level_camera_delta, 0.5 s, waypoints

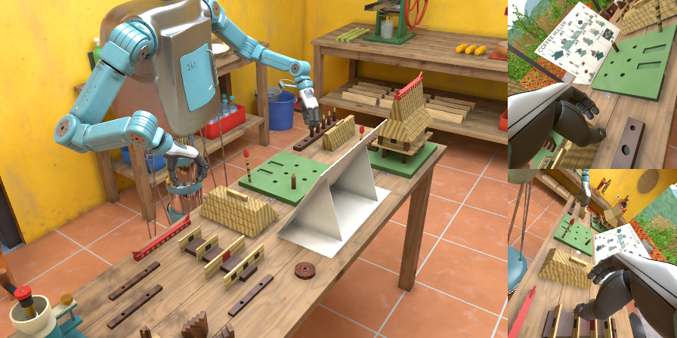R -222 668 1119, 0 100 0, 89 0 46, 52, tips 15 13 124, 24 80 126, 6 80 125. L 184 769 1687, 1 100 0, -38 1 93, 28, tips 15 -26 124, 23 -69 125, 7 -68 125. Base. Camera 1641, -2 50 87, 100 5 0

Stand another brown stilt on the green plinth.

R500500500500500500501t500500500i500500500 L520513576501499501500t500500500i500500500 B500500500
